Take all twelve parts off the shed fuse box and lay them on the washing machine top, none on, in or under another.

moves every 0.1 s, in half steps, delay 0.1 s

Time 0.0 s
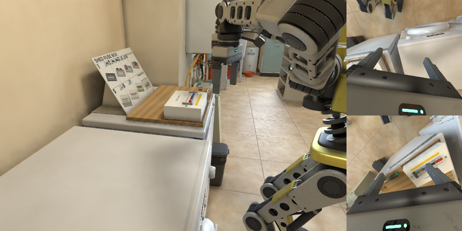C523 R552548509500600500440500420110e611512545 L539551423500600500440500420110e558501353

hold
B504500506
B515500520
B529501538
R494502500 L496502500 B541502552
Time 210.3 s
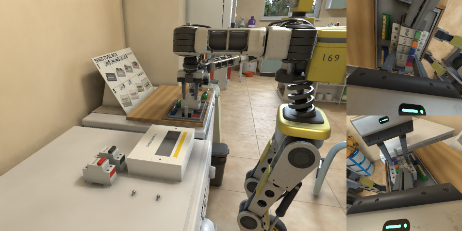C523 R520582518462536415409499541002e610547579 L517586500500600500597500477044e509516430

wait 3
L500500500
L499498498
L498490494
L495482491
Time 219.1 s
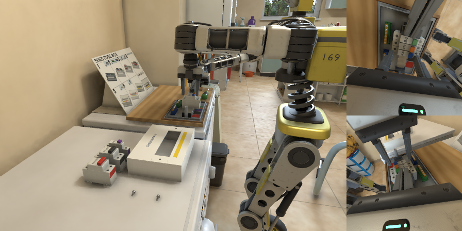C523 R520582518462536415409499541002e610547579 L517583504500600500597500477055e510515434

L502516499
L502516499
L500514500
L501510502
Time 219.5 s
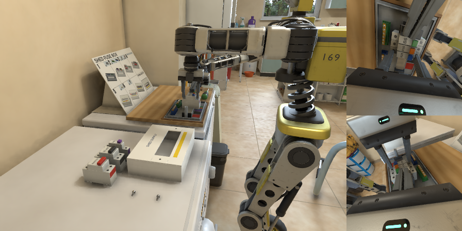C523 R520582518462536415409499541002e610547579 L518586504500600500597500477055e511516434

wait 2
L500500500500500500460
L500500500500500500460
L498500501500500500460
hold
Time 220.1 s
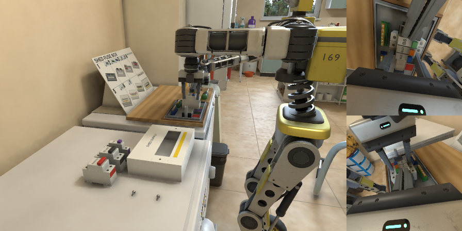C523 R520582518462536415409499541002e610547579 L518588504500600500597500477055e511517434

hold
L500500500500500500460
L498500501500500500490
L498500501500500500490
L498500501500500500490
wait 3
L498498499
L498496499
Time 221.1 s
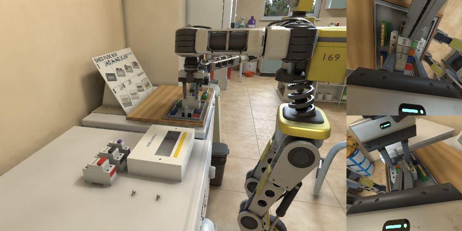C523 R520582518462536415409499541002e610547579 L518588504500600500597500477044e511517434

L499494498
L500494500
L500494500
L500494500
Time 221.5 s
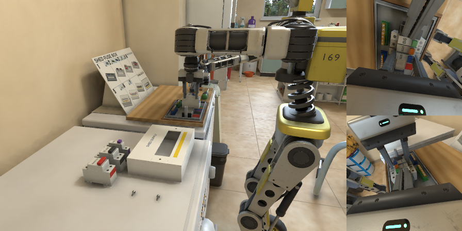C523 R520582518462536415409499541002e610547579 L518586504500600500597500477044e510516434

hold
L498498501
hold
hold
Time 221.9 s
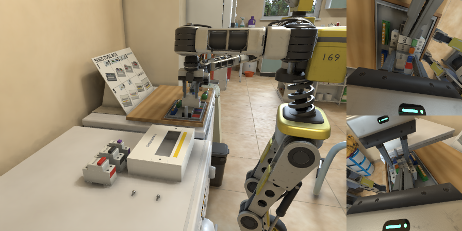C523 R520582518462536415409499541002e610547579 L518586504500600500597500477044e510516434

hold
L500500500
L499498498
L498492494
L498484492
L497474488
L496464485
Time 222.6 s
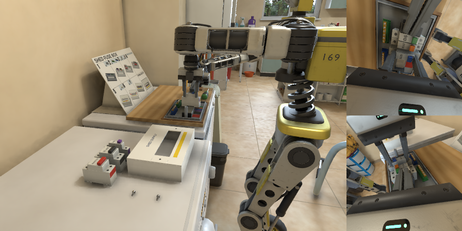C523 R520582518462536415409499541002e610547579 L518583503500600500597500477044e510514432

L493456481
L490452478
L483452469
L475460457
